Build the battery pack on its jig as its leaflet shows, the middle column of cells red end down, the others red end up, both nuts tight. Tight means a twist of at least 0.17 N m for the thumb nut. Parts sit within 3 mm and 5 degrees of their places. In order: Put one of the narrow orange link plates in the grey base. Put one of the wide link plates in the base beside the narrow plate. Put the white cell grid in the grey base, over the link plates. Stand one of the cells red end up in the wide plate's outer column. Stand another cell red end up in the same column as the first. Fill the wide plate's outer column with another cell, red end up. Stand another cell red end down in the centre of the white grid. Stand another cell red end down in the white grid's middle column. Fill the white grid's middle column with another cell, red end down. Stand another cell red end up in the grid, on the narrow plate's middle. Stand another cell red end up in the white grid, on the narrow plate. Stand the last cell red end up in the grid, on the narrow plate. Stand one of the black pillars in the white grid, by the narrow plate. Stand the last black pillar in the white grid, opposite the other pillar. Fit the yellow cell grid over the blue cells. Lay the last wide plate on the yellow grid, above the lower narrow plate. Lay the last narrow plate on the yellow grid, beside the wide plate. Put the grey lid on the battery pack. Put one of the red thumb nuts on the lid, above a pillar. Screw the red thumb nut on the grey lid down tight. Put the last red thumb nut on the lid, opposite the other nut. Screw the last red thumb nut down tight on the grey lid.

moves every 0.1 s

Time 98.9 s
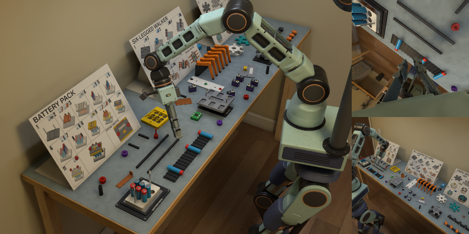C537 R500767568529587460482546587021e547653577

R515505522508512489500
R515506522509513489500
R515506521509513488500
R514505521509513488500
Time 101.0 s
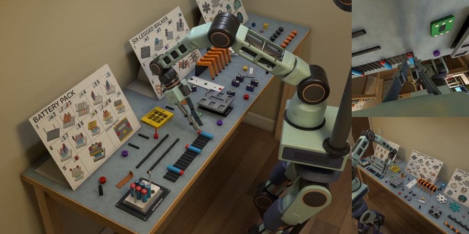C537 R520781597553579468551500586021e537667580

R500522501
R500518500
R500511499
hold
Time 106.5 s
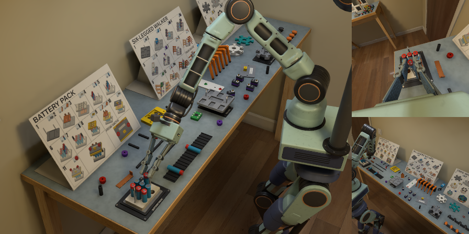C537 R474767516459561432414500551017e549654591

R500503500
R500506499499500499500
R500507499
R500508500
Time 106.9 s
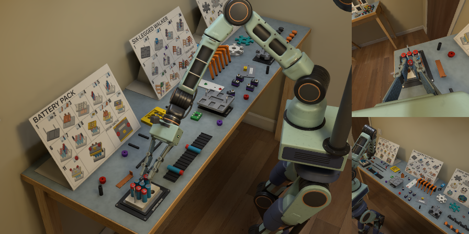C537 R474769516460561432414501551017e548656592

R500509501
R500508500
R500506500
hold
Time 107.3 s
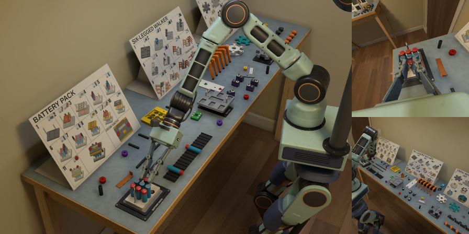C537 R474772516460561432414501551017e546659593

hold
hold
R500500500500500500510
R500500500500500500504
hold
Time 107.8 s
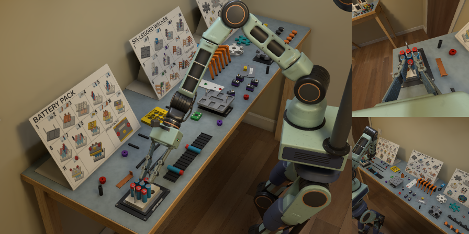C537 R474773516460561432414501551021e546659593

hold
R500495500
R500487500
R501474500
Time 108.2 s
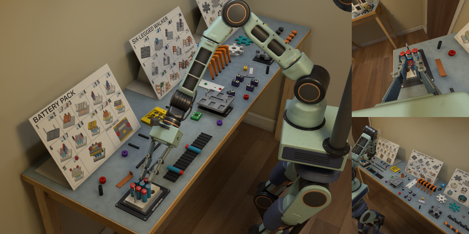C537 R474770516460561432414501551021e547657592

R501461501500499500500
R503461504501496500500
R505471509501492500500
R508487516502487500500
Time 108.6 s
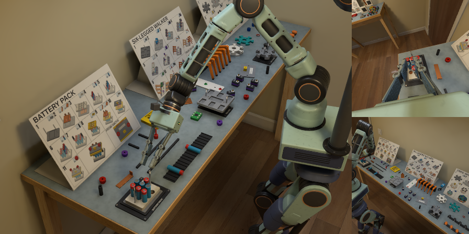C537 R476755518464562430411500546021e556646588

R511500522503483501500
R513508524503481501500
R514511525503481500500
R514510525503481500500
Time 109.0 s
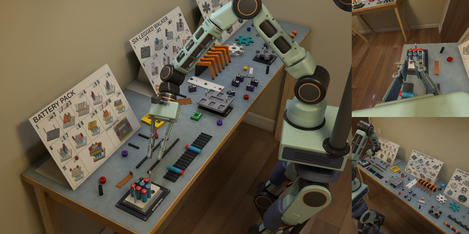C537 R481757528482565426402498521021e554648589

R514510525503481501500
R514510525503481501500
R515510525503480501500
R514510525504480501500
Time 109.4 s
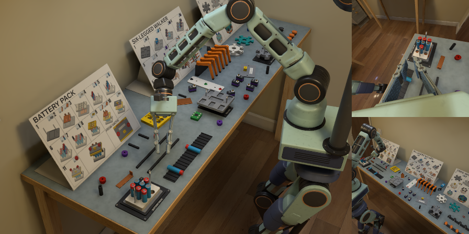C537 R487761539503568427400495492021e550653592

R514510525504480501500
R514510524503481500500
R513509524503481500500e490513498
R513509525503481501500
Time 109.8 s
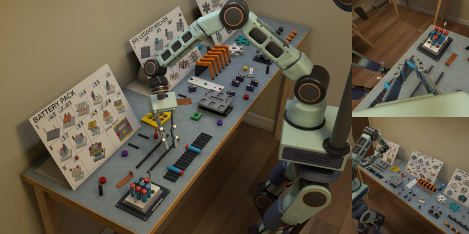C537 R493765551522572434407495463021e546659593

R514510524504481501500
R514510525504481501500
R513510525504481501500
R513509525503480500500
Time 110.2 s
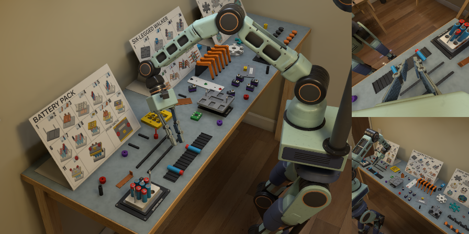C537 R499769561538575447421496438021e543664593

R514509525503480500500
R513511524504481501500
R512512522504483501500
R509513517502487500500
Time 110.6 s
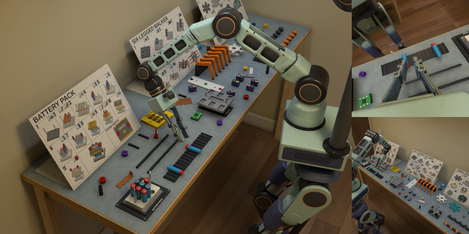C537 R505774572550578463442499419021e540667592

R506512512501491500500
R503507506501495501500
R502503502
hold
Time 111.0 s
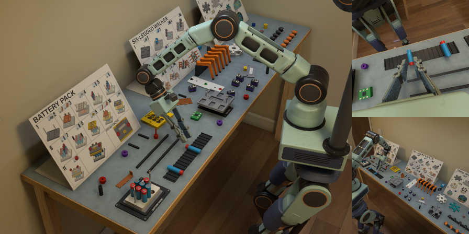C537 R507777575553579468449499414021e539668592

hold
hold
R499506500
R499512500
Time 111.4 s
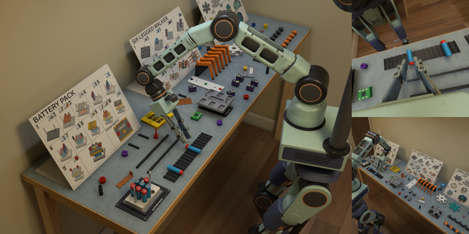C537 R507779575553579468449499414021e539669592

R500519500
R500522500e492513498
R500518500
R500511500
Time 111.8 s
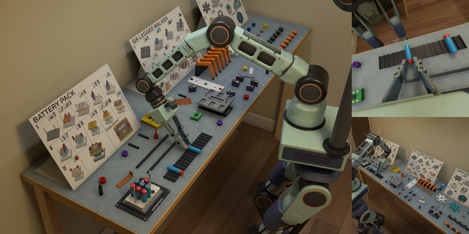C537 R507787575553579468449500414021e536674592

hold
hold
hold
R500500500500500500479
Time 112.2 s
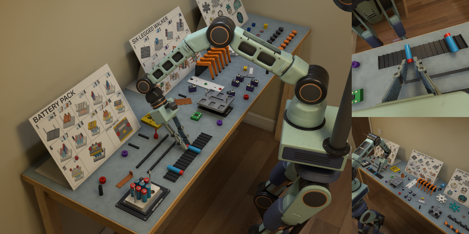C537 R507788575553579468449499414021e536675592

hold
hold
hold
hold
hold
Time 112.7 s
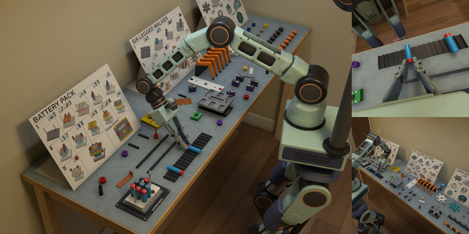C537 R507788575553579468449499414017e536675592

R499489499
R499478498501500501500
R498471494501498505500
R496470488501496508500
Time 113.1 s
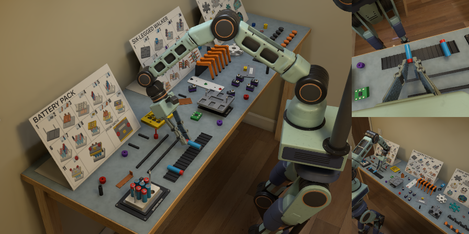C537 R506778573549582470450498413017e539668591

R493475482502495512500
R491482478502494515500
R490485476502493517500
R489486476502493517500
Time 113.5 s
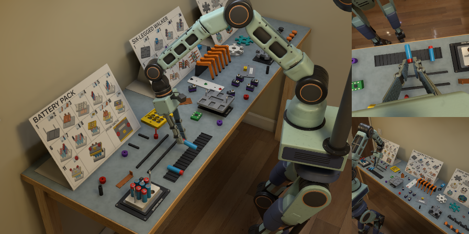C537 R502770564531592477460490409017e548653585

R489486475503493518500
R490486475503494518500
R490486475502494518500
R490486475502493518500
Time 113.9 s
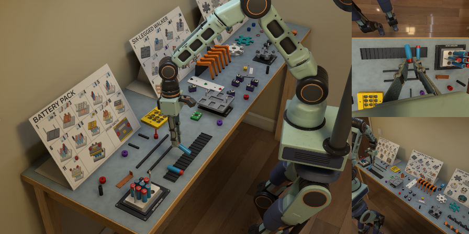C537 R498764553507598482473485405017e559641578

R489486475503493518500
R490486475503493518500
R490486475502493518500
R489486475502493518500
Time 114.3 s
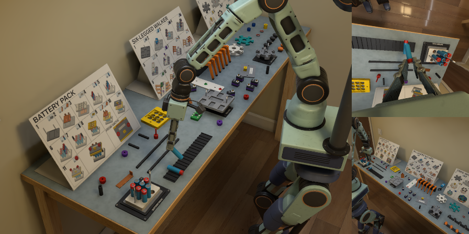C537 R493758542482597486488484402017e569633572

R489486476503493518500
R489486475503493518500
R490485474503493518500
R490485476503493517500
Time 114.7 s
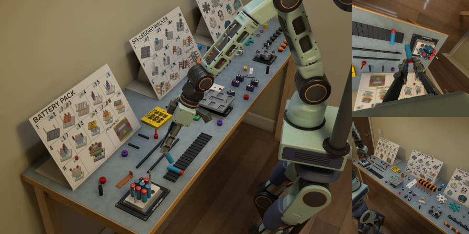C537 R488752531457590487503487401017e577629564

R492488480502494515500
R494491484501496512500
R494492485501496510500
R494492485502496510500
